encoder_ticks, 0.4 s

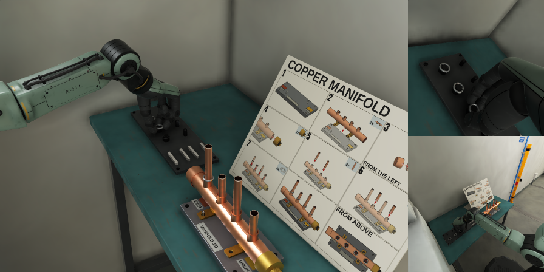R joints 17 -2 101 10 -63 -17, 551 -91 31, 0 0 -100, 100 -3 0, 15, tips 20 40 149, 31 73 150, 8 75 150, -13 49 76. Torso joints 763. Base. Camera -189 -780 641, 68 49 -54, 59 -81 0
2242,2022,3192,2166,1334,1850,15,20,40,149,31,73,150,8,75,150,-13,49,76,763,0,0,2048

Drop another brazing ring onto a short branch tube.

2244,2026,3242,2163,1282,1858,0,20,45,148,31,71,150,8,74,149,-13,49,75,763,0,0,2048
